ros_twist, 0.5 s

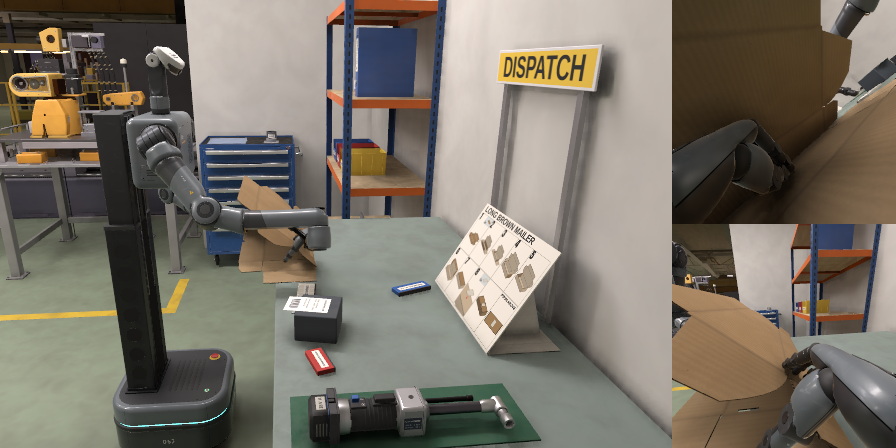R 507 -236 906, -56 42 -71, 37 90 24, 96, tips 17 -13 122, 29 104 124, 6 108 124, -18 107 121. L 468 -8 862, 61 -42 -67, -55 38 -75, 0, tips 15 -50 120, 24 -53 126, 6 -54 125, -13 -49 119. Base. Camera 497 -1813 1522, 10 94 -31, 100 -10 1

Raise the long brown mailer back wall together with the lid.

right_twist: {linear: {x: -0.016, y: -0.002, z: -0.032}, angular: {x: -0.29, y: -0.40, z: 0.30}}
right_gripper: {position: 0.093}
right_thumb: {thumb_x: 0.000, thumb_y: 0.000, thumb_z: 0.000}
right_index: {index_x: 0.001, index_y: 0.002, index_z: 0.000}
right_middle: {middle_x: 0.000, middle_y: -0.003, middle_z: 0.002}
right_ring: {ring_x: 0.000, ring_y: 0.000, ring_z: 0.000}
left_twist: {linear: {x: 0.000, y: 0.000, z: 0.000}, angular: {x: 0.00, y: 0.00, z: 0.00}}
left_gripper: {position: 0.000}
left_thumb: {thumb_x: -0.001, thumb_y: 0.002, thumb_z: 0.000}
left_index: {index_x: -0.001, index_y: 0.004, index_z: -0.001}
left_middle: {middle_x: 0.000, middle_y: 0.003, middle_z: 0.000}
left_ring: {ring_x: 0.000, ring_y: 0.000, ring_z: 0.000}
cmd_vel: {linear: {x: 0.000, y: 0.000}, angular: {z: 0.000}}
